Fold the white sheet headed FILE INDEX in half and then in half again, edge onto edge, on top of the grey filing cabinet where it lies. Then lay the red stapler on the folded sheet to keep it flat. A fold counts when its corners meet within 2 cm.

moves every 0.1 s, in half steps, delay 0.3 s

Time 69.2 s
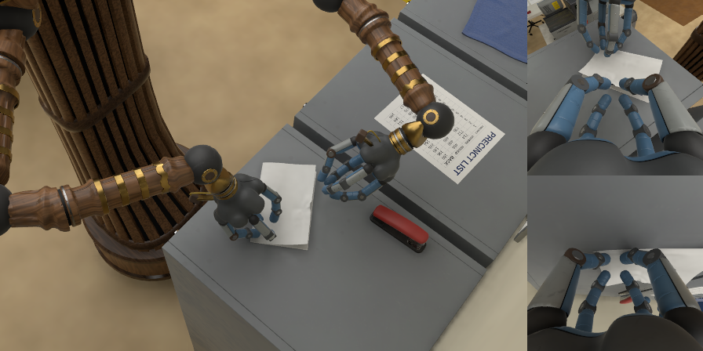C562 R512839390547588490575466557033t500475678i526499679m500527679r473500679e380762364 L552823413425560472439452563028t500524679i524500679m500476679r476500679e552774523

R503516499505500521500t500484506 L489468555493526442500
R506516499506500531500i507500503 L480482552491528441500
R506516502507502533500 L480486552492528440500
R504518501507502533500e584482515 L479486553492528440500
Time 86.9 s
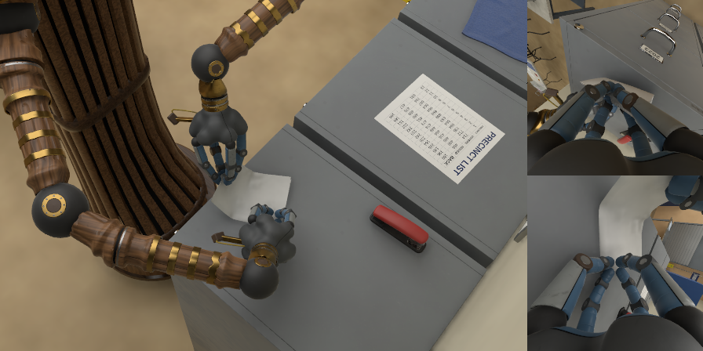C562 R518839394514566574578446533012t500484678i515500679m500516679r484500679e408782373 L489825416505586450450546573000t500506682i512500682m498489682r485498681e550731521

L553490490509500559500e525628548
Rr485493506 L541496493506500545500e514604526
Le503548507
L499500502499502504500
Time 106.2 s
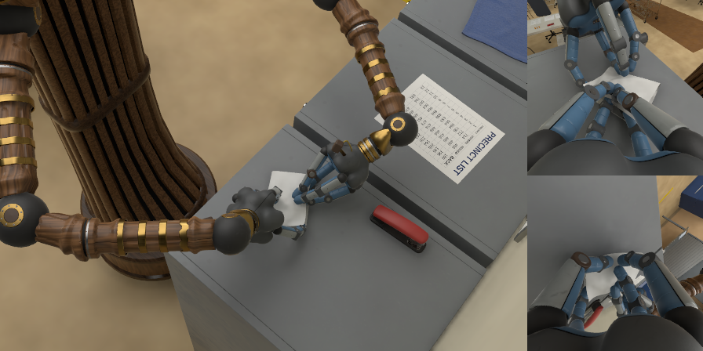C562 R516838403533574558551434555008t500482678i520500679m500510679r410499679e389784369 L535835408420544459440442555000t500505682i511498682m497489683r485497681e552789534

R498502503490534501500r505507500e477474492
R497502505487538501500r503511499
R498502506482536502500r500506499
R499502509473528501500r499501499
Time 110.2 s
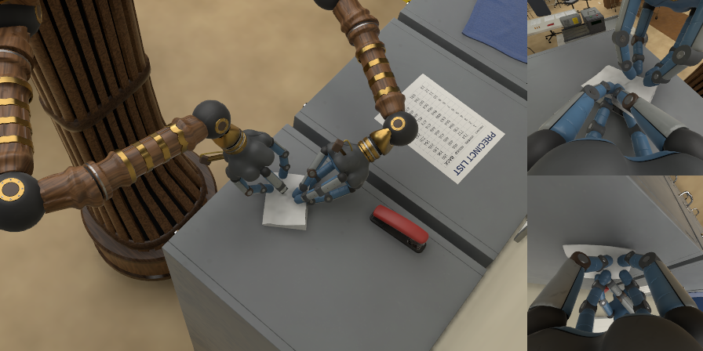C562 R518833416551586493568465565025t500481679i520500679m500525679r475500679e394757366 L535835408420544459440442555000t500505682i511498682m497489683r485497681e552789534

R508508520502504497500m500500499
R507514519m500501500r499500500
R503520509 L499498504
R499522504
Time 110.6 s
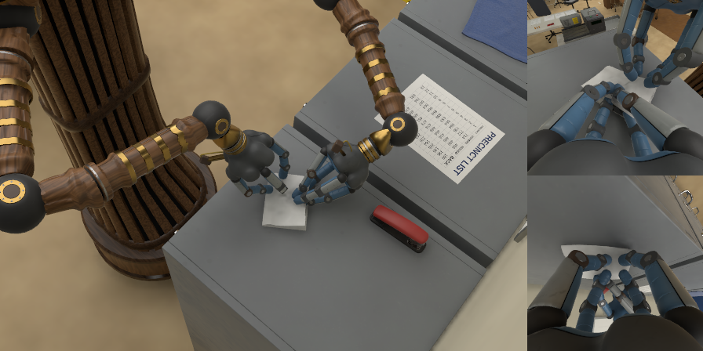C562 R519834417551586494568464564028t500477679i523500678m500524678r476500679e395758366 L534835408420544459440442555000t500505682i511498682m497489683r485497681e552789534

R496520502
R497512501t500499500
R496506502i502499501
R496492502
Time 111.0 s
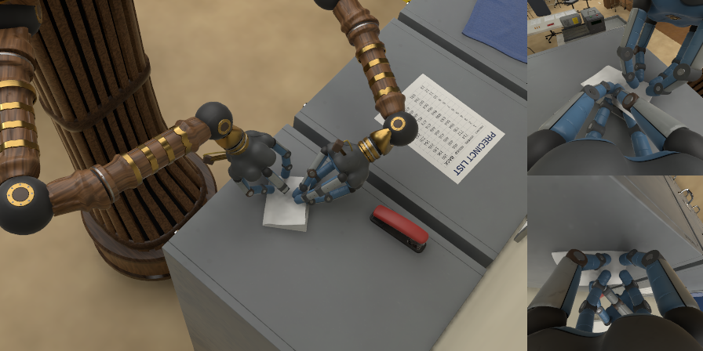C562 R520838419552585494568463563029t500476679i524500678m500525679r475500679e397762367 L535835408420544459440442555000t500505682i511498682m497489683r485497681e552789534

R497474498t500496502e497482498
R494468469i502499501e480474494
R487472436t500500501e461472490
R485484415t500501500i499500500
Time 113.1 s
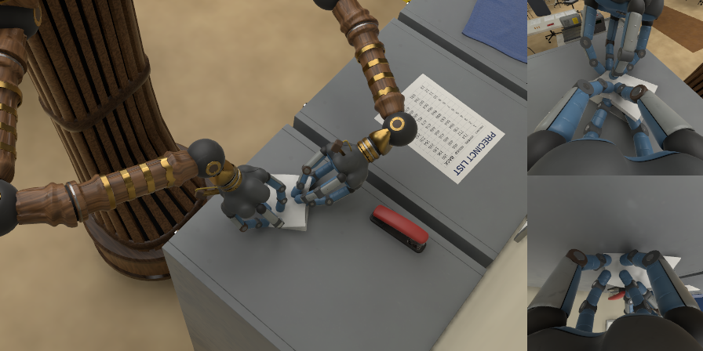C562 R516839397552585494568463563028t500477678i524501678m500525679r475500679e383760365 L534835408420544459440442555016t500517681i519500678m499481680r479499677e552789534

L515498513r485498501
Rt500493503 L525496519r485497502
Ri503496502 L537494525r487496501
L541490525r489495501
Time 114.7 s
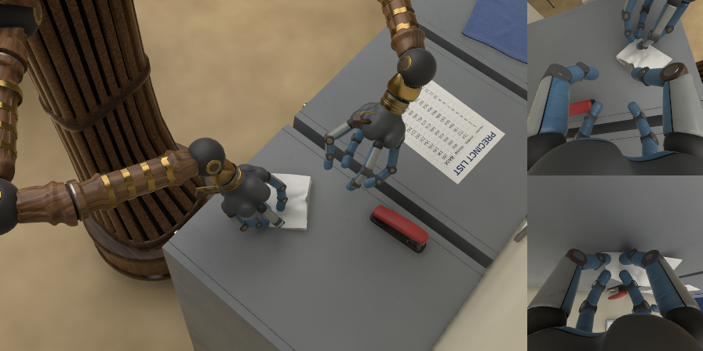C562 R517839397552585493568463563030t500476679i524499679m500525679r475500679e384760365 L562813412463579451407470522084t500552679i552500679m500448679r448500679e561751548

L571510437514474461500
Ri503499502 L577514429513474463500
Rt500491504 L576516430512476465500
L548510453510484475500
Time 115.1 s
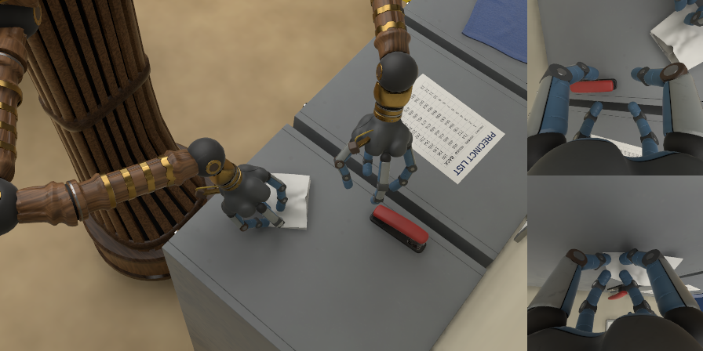C562 R517839397552585493568463563030t500476679i525499679m500525679r475500679e384760365 L575813404500590457400499499084t500552679i552500679m500448679r448500679e556732536

L516504484503492488500
Rt500490504
Rt500489504 L501500510
hold
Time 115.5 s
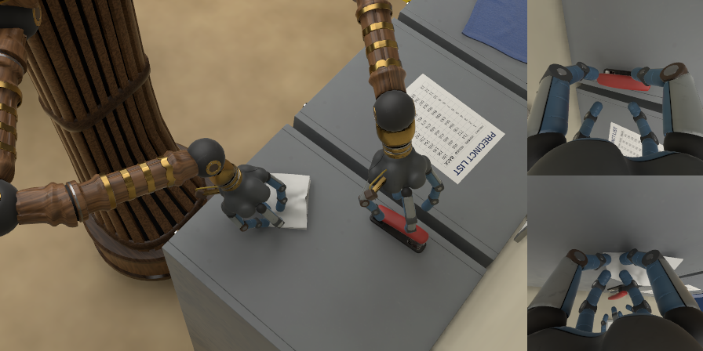C562 R516839397552585494568463563029t500477679i525500679m500525679r475500679e384760365 L591816390526591467404522485084t500552679i552500679m500448679r448500679e546732514

hold
L497500501
L497500501
Ri504499502 L496500502
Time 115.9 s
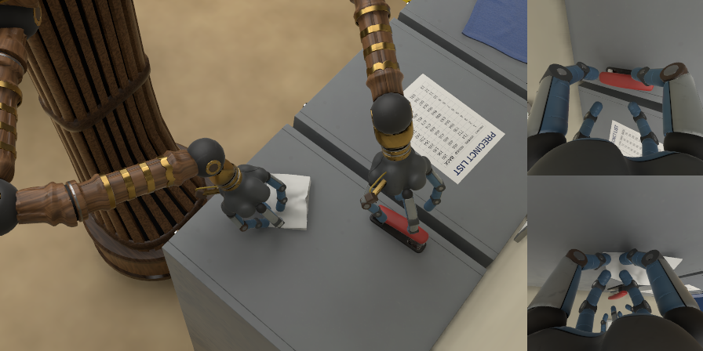C562 R517839397552585493568463563030t500475679i525499679m500525679r475500679e383760365 L592816390528590467404524483084t500552679i552500679m500448679r448500679e546731513

L498500503
hold
Rt500489504
R498502503 L499510502
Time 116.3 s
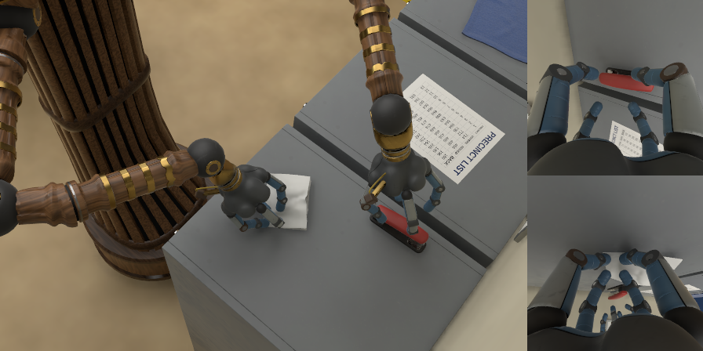C562 R516839397552585494568463563030t500476679i525500679m500525679r475500679e384760365 L591817390528590467404524483084t500552679i552500679m500448679r448500679e546731513

R497486505i504500502 L502536501502498501500
R505470511t500491503i504501501 L504556501503498502500
R525456524t500497501 L502558501
R545456537t500504499i498501499e558476507 L498552503
R564470545t500508497e580484513 L499542509
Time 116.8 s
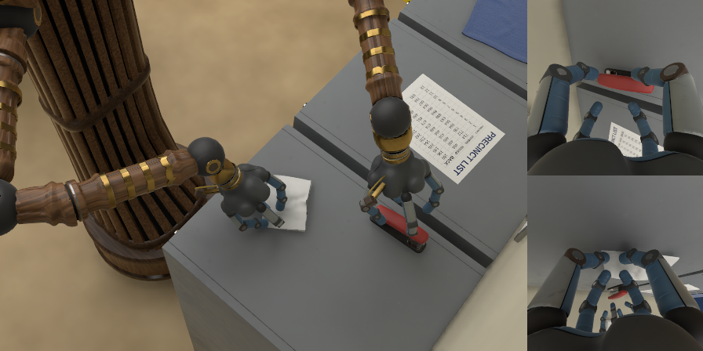C562 R516837397552585494568463563036t500470681i526498680m500525679r475500679e383759364 L592820390528591468404523483084t500552679i552500679m500448679r448500679e546734512

R572488543t500508497i497500499e585498516 L501530510
R559506527i498500499 L500516507
R537514513 L498510503
R514508504
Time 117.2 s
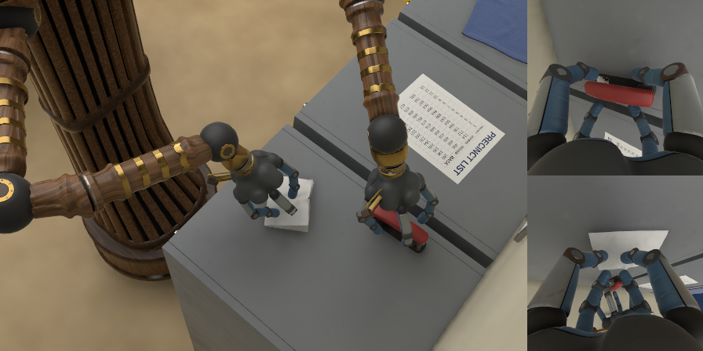C562 R525830403552585494568463563035t500470681i527500680m500525679r475500679e394755366 L592832389527591469404523483084t500552679i552500679m500448679r448500679e546741510

hold
hold
L495496504
R499504504 Lt500497500i496500500m500504500r503500500
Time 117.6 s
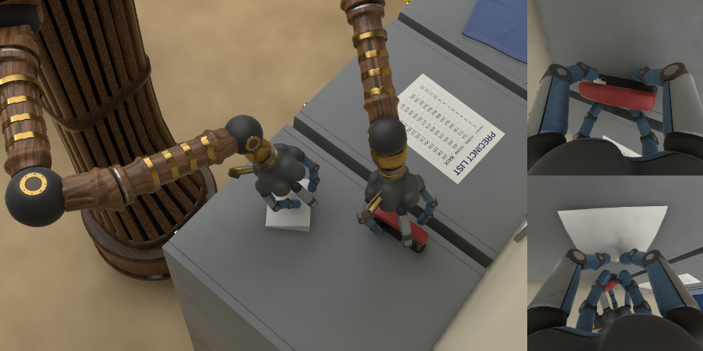C562 R535831406551586494569463563031t500475679i525500679m500525679r475500679e404756368 L593836390527591469404523483084t500552679i552500679m500448679r448500679e546742510

R502520504 Lt500496500i495500500m500505500r504500500
R503534502 Lt500496500r504500500
R503530502 Lt500496500i495500500m500505500r504500500
R501520503 L496498502t500496500i495500500m500505500r504500500
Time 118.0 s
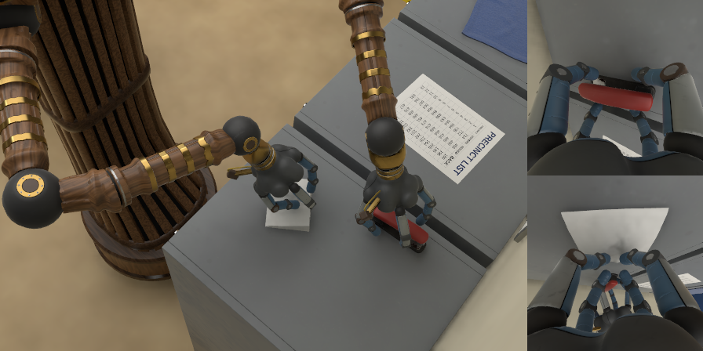C562 R535832406552585494568463563031t500475679i525500679m500525679r475500679e404756368 L592835389528591469404523483083t500551679i552500679m500449679r448500679e546742510

R498514503 Lt500496500i495500500m500505500r504500500
R496510502 Lt500496500i495500500m500505500r504500500
Lt500496500i495500500m500505500r504500500
Lt500496500i495500500m500505500r504500500
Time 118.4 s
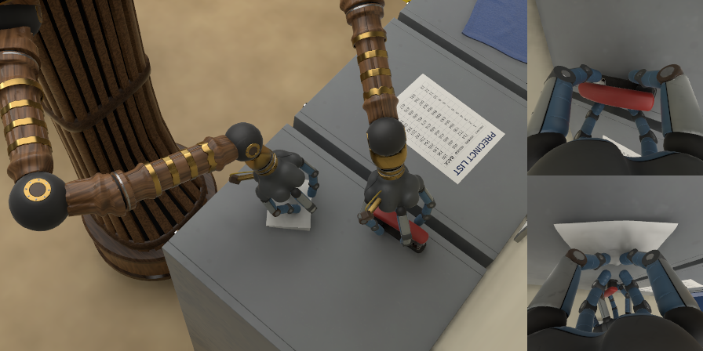C562 R536838406552585494568463563031t500475679i525500679m500525679r475500679e404761369 L593835390527591469404523483071t500546678i545500679m500455679r453500678e546742510

Lt500496500i495500500m500499500r504500500
Rt500497502 Lt500496500i495500500m500499500r504500500
Ri501498501 Lt500496500i495500500r504500500
Lt500496500i495500500r504500500
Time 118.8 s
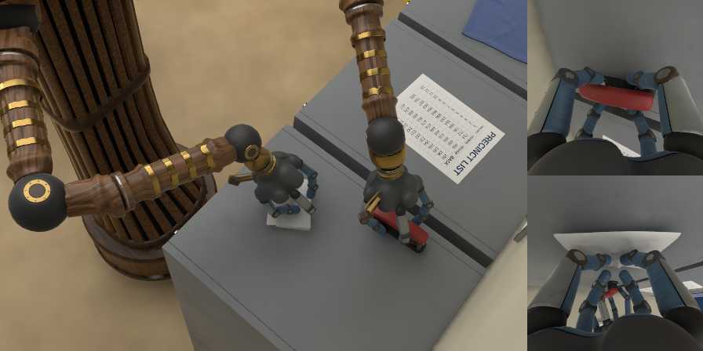C562 R535839406552585494568463563028t500477678i524501679m500525679r475500679e404762369 L592835390528591469404523483061t500540678i539500679m500460679r458500678e546742510

Rt500496502i501497501 Lt500496501i495500500r504500501
Lt500496501i500501500r504500501
Rt500495502 Lt500495500i501500499r505500500
Ri501497500 Lt500494500r506500500
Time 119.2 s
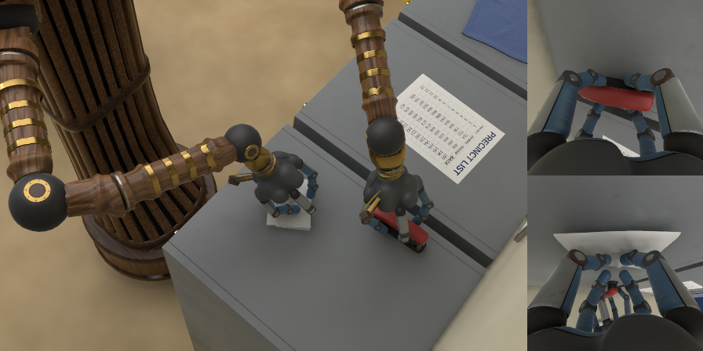C562 R535839406552585493568463563028t500477678i524501679m500525679r475500679e404762369 L592835389527591469404523483057t500535678i534500679m499459679r463500679e546742510

Rt500495502 Lt500494500r506500500
Lt500495500r503500500
Rt500495503 L499496504t500494500r500500499
L499494504t500496498i494500498m500506498r508500497
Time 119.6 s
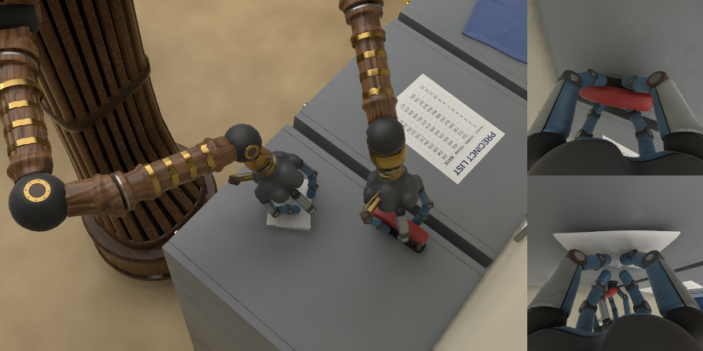C562 R535839406552585494568463563029t500477678i524501679m500525679r475500679e404762369 L592835390527591469404523483051t500529679i535500679m499459679r468500679e546742510

Rt500494503i502497501 Lt500493495i488500495m500513495r515501493
Lt500489493i483500493m501520492r521501490
Lm501517493
R498504503i501498501 Lt500493496i489496495m502514494r516502492
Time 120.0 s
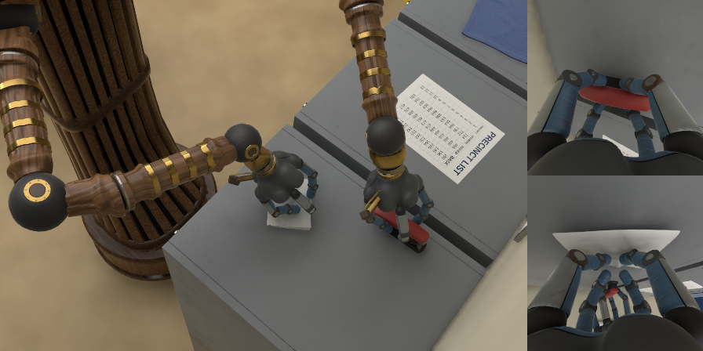C562 R535839406552585493568463563029t500477679i524500679m500525679r475500679e404762369 L592835390528591469404523483045t500524680i534500678m499459679r470499679e546742510

R498492503t500493503 L498492503t500494497i493495497m503510496r514505493
R498474503t500493502i501499500e504484501 L498486503m503508497r514507493
R492444502e497466498 L495464504r514508493
R481418499t500503499i500502500 L490436508
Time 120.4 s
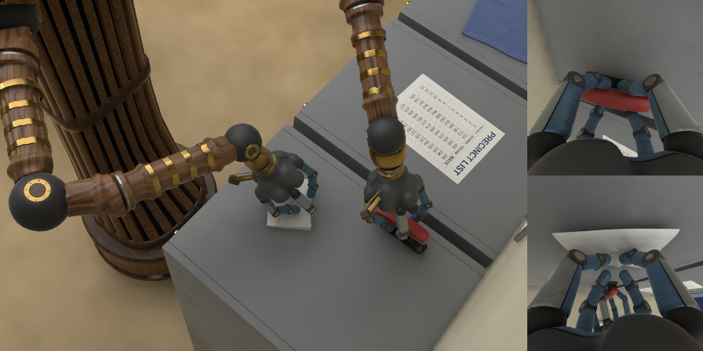C562 R535839406552585493568463563029t500476679i525499679m500525679r475500679e404762369 L592835390527591469404523483032t500520676i525503675m498468676r476496677e546742510

R452424492t500505498 L471432514500510500500i494494497r515509493
R419454484t500505498e429470484 L446454519500524500500
R402472477e410478483 L434472523500532500500e510480531
R400476474e405486487 L427480523500534500500m504508497r514510493
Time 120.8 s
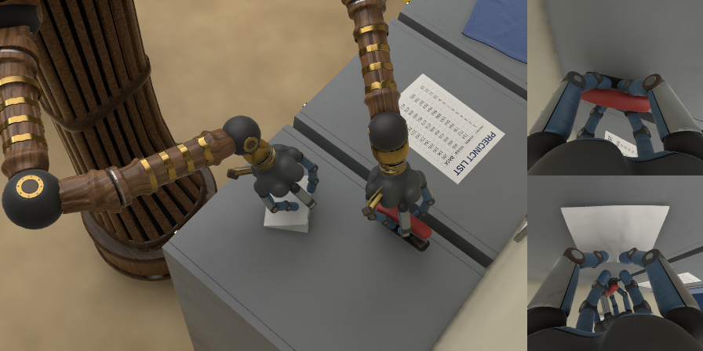C562 R534828405552585494568463563035t500470681i525498679m500525679r475500679e402754368 L592828390528591469404523483032t500520676i525502675m498468676r476497677e546737511

R401478472e402484492 L427484523500534500500
R402482473 L428488524501534503500
R404480471 L430490525501536503500t499495498i495493498r514511493
R405478470e398486509 L428494524499536502500
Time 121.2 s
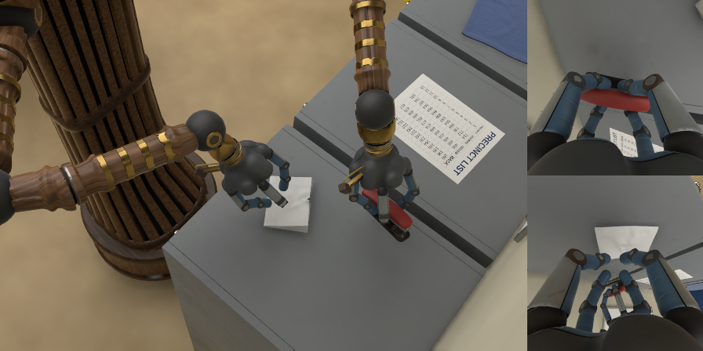C562 R514820401552585493568463563031t500475679i525500679m500525679r475500679e382748364 L578821394521591464403524503032t500520676i525502675m497468676r475497677e549728521

R407478466e395482514 L427500526499534502500
R406480464e397488520 L426500527502534501500
R407480459e398490526 L424502526502536501500
R408480455e399490531 L426504525501536503500
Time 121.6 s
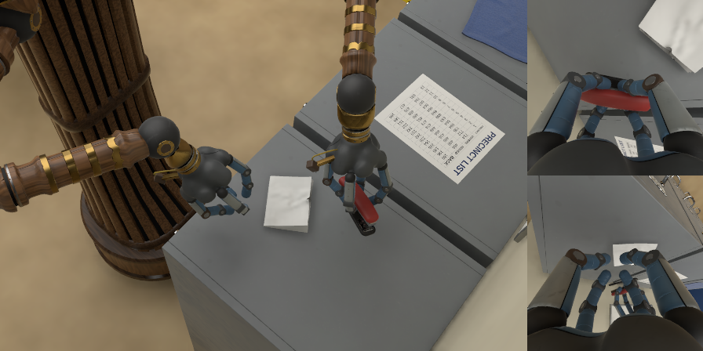C562 R493815394552585493568463563030t500475679i525500679m500525679r475500679e357745365 L562819399511591459407524529032t500520676i525501675m497468676r475498677e552726529

R409480456 L428506524501536503500t499494497m506508497r515511492
R411480460 L428506524499536502500t499494497i495493497
R439486473 L427506526500534500500t499494497
R477492492 L428504524500534500500t498494497
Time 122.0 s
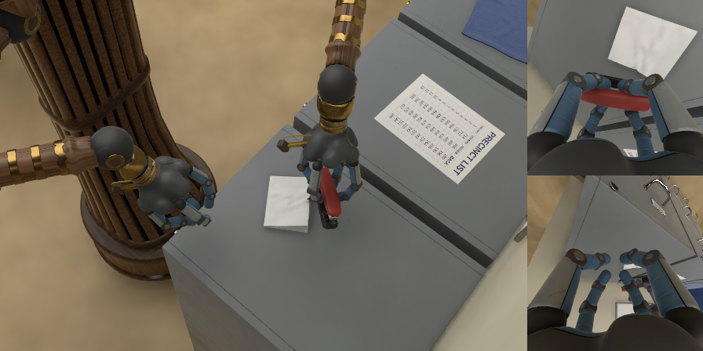C562 R472811384552585493568463563030t500475679i525500679m500525679r475500679e333742372 L546820404500591458418524552032t500520676i525501675m497468676r475498677e554727534

R499498502 L450502517501524503500t498495497i495492497
L483502510501510503500t498495497
Lt498495497
Lt498495498m507508497
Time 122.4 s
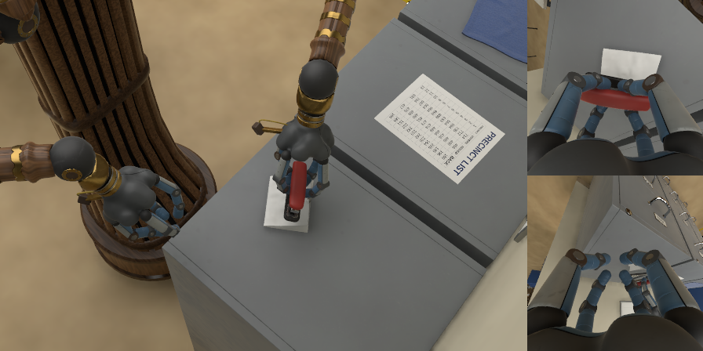C562 R459808378552585494568463563030t500475679i525500679m500525679r475500679e318742379 L529821408489591460435524572032t500520676i525501675m497468676r475498677e556730537

Lt498495498i495492498
L504506505t498495498
L513522506500498500500t498494497
L517532507t498494497
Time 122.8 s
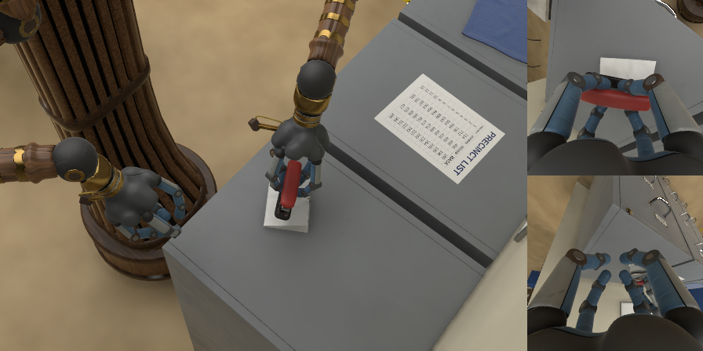C562 R460808378552585494568463563030t500475679i525500679m500525679r475500679e318742379 L527822409486591461438523575032t500520676i525501675m497468676r475498677e556731537

L513532506t498494497
L507522504t498495498m507508496
Lt498495498i495492497
Lt498495497
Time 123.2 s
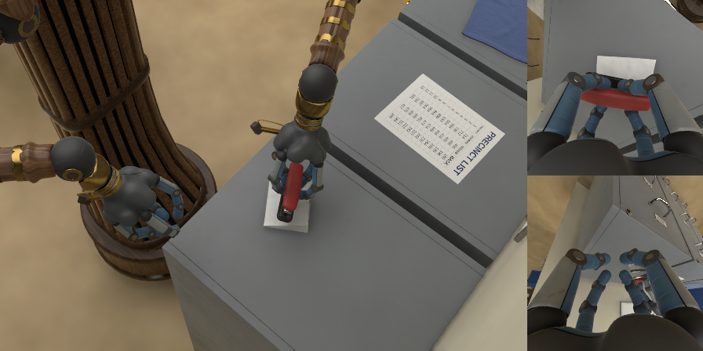C562 R459808378552585494568463563030t500475679i525500679m500525679r475500679e318742379 L529826409486591461438523575032t500520676i525501675m497468676r475498677e557734537

Lt498494497
Lt498494497
Lt498495498m508507497
L502500504t498495498
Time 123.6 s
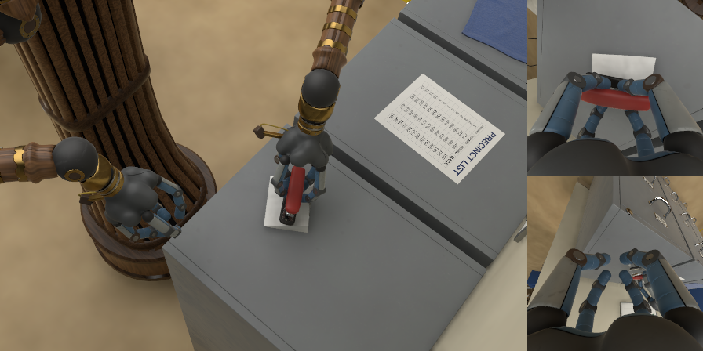C562 R460808378552585494568463563030t500475679i525500679m500525679r475500679e318742379 L530830409486591461437523575032t500520676i525501675m497469676r475498677e557736537

L502504504t498495498
L499506504t498494497
L498508503t498494497
L497508505t498494497i495491497
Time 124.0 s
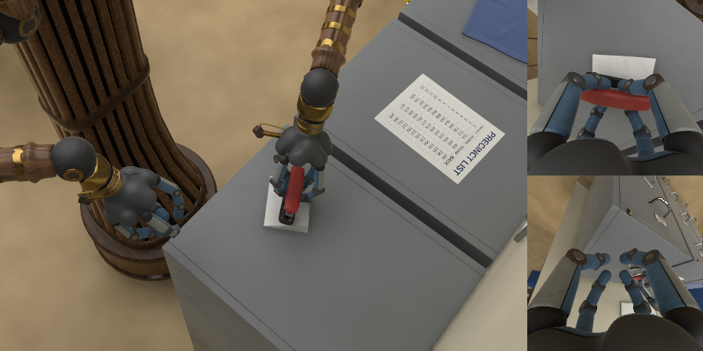C562 R459808378552585494568463563030t500475679i525500679m500525679r475500679e318742379 L530830409486591461437523575032t500521676i525501675m497468676r475498677e557736537

L498508506t498495497
L499508504t498495497
L499508504t498495498
L499508504t498495498i495491498
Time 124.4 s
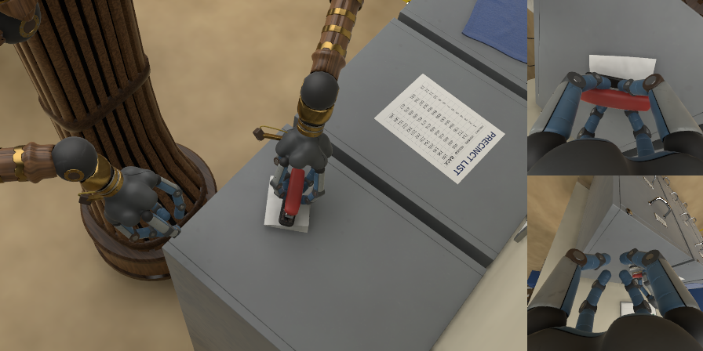C562 R459808378552585494568463563030t500475679i525500679m500525679r475500679e318742379 L530832409486591461437523575032t500520676i525501675m498468676r475498677e557737536

L499508504t498495498m508508496
L499508504t498495497
L499508504t498495498i494491497
L501512506t498495498
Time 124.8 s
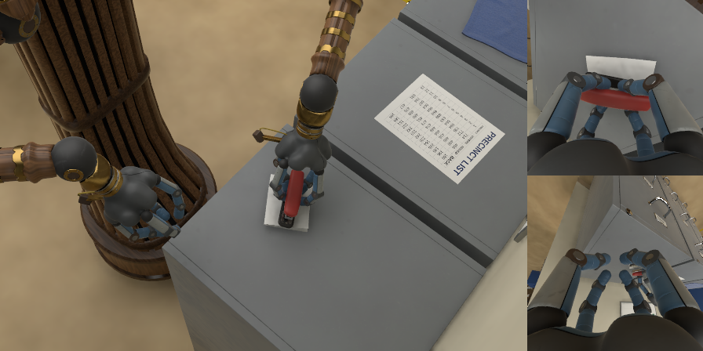C562 R459808378552585494568463563030t500475679i525500679m500525679r475500679e318742379 L530835409486591461437523575032t500521676i525501675m498468676r475498677e557739536

L501496506t498495498i493491496
Lt498495498
Lt498495498
Lt498495498
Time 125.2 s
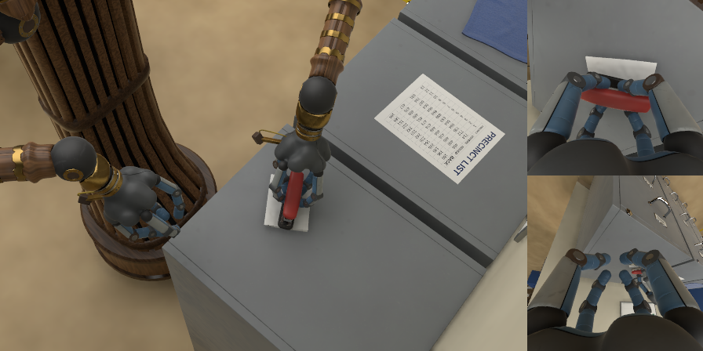C562 R459808378552585494568463563030t500475679i525500679m500525679r475500679e318742379 L529836409487591461437523575032t500520676i526501676m499468676r476498676e557739535

Lt498495498
Lt498495498
Lt499497499i496496498m504505498r508504497
Lt500499500i500499500m500501500r501501500
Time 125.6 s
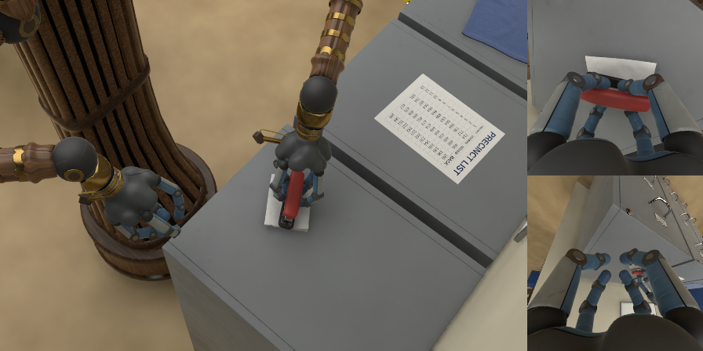C562 R460808378552585494568463563030t500475679i525500679m500525679r475500679e318742378 L530835409487591461437523575032t500520676i526501676m499468676r476498677e557739536

Lt500501500i501500500m500499500r499500500
Lt500502500i502499500m501499500r499501500
Lt500503500i502499500m501498500r498502500
L499496504t500503500i503499500m501497500r497502500
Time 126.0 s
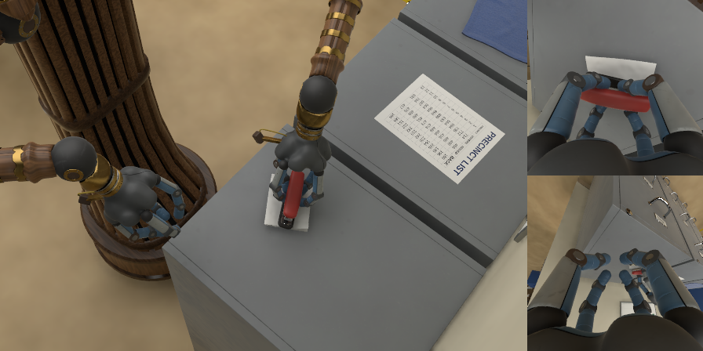C562 R459808378552585494568463563030t500475679i525500679m500525679r475500679e318742379 L530835409487591461437523575033t500520676i526502676m498467677r475497677e557739536

Lt500514501i511498501m502490501r489502501
Lt500521502i520498502m502481501r480503501
Lt500522502i527498502m502474501r479502501
Li518499501m501485501r486501501
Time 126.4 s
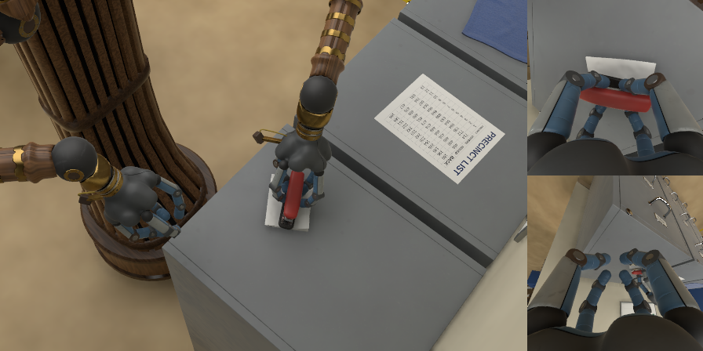C562 R459808378552585494568463563030t500475679i525500679m500525679r475500679e318742379 L530835409487591461437523575039t500524676i529502676m498465677r473497677e557739536

Li505500501m500496501
Lt500502500i496500500m500504500
Lm500506500
Lm500506500
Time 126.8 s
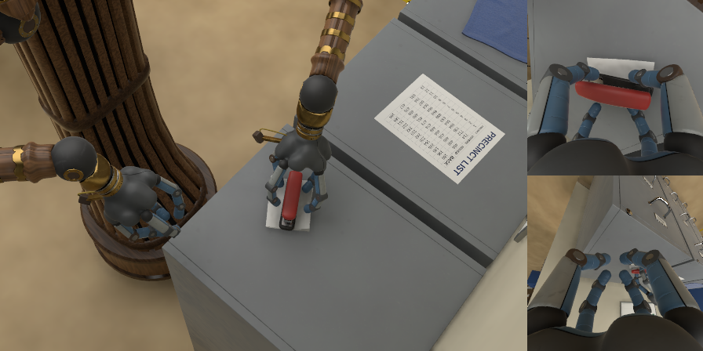C562 R459808378552585494568463563030t500475679i525500679m500525679r475500679e318742379 L530835409486591461437523575086t500548679i554500678m500442678r452500678e557739536

L499496504m500505500
hold
L499496504m500502500
hold
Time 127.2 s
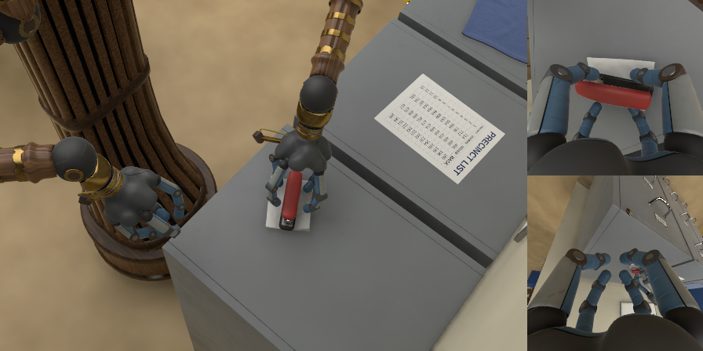C562 R459808378552585494568463563030t500475679i525500679m500525679r475500679e318742379 L530835409486591461437523575083t500549679i551500679m500447679r450500679e557739536

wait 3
L499496504
L499488504
L499474504
L499454504
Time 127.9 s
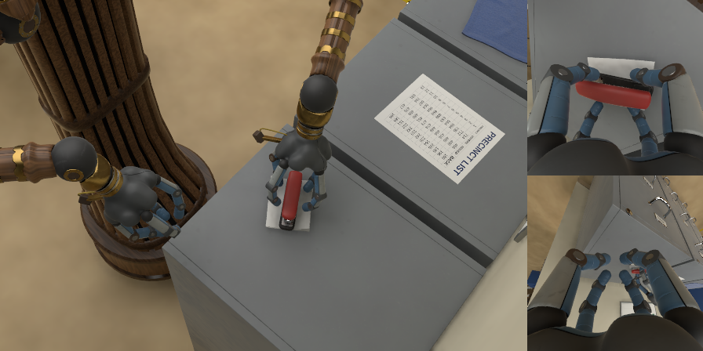C562 R459808378552585494568463563030t500475679i525500679m500525679r475500679e318742379 L530835409486591461437523575080t500549679i550500679m500450679r450500679e557739536

L499428504
L506410509
L520410521
L538428533
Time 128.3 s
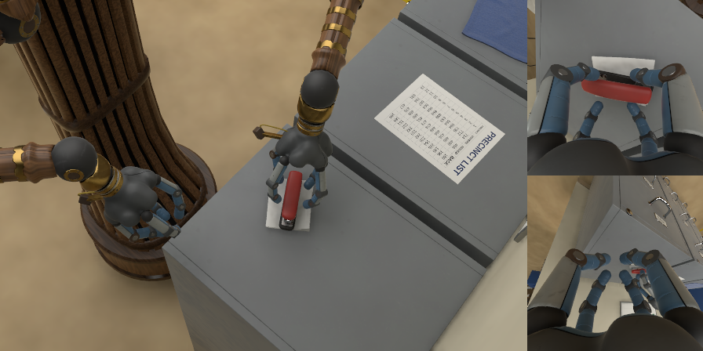C562 R459808378552585494568463563030t500475679i525500679m500525679r475500679e318742379 L530829409487591460437523574080t500549679i550500679m500450679r450500679e557736537

L560454547
L576472556
L581482559e510508550
L579484558e508506546
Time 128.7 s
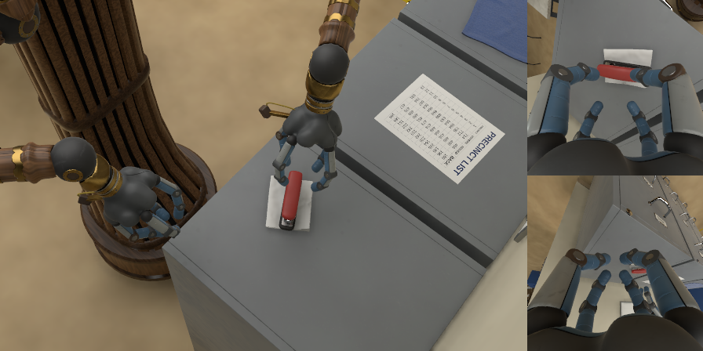C562 R459808378552585494568463563030t500475679i525500679m500525679r475500679e318742379 L534811413487591460437523574080t500549679i550500679m500450679r450500679e557728543

L576486558
L575486557
L576484558
L561486548
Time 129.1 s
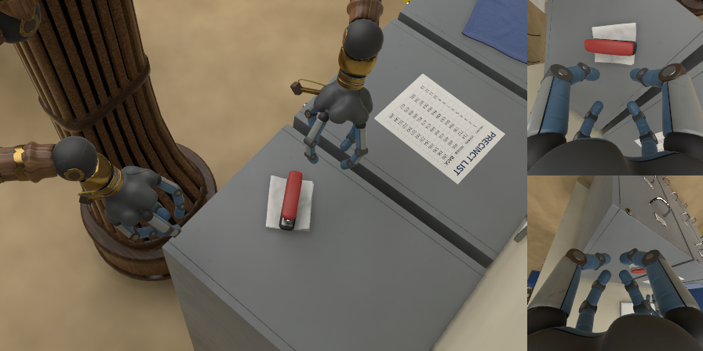C562 R460808378552585494568463563030t500475679i525500679m500525679r475500679e318742378 L552806425486591460437523575080t500549679i550500679m500450679r450500679e559728557

L531494526
hold
hold
L497498501
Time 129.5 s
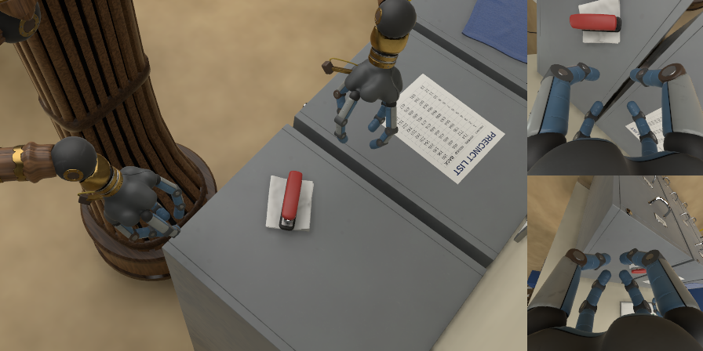C562 R459808378552585494568463563030t500475679i525500679m500525679r475500679e318742379 L568803436486591460437523574080t500549679i550500679m500450679r450500679e560730568

hold
hold
hold
hold
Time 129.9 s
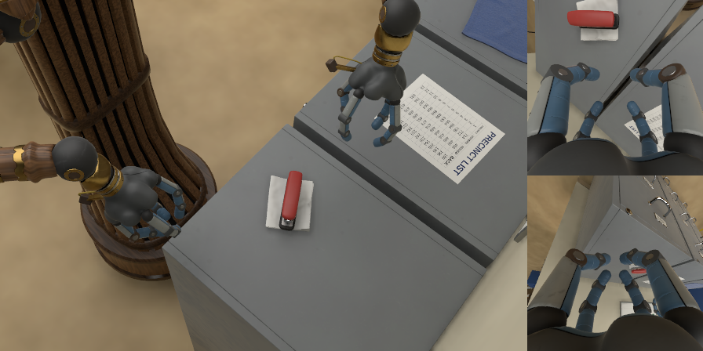C562 R459808378552585494568463563030t500475679i525500679m500525679r475500679e318742379 L569803436486591461437523575080t500549679i550500679m500450679r450500679e560730568

hold
hold
hold
hold
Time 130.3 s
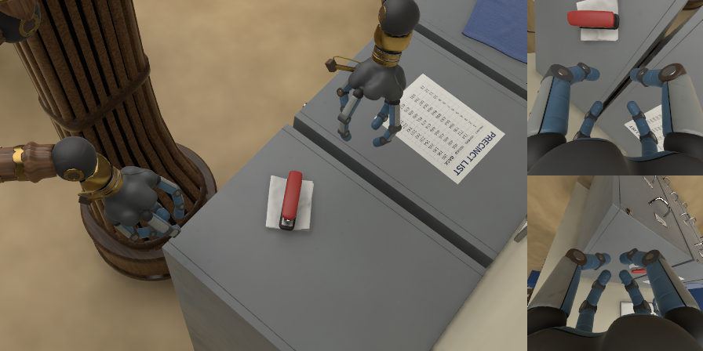C562 R459808378552585494568463563030t500475679i525500679m500525679r475500679e318742379 L568803436486591461437523575080t500549679i550500679m500450679r450500679e560730568

hold
hold
hold
hold
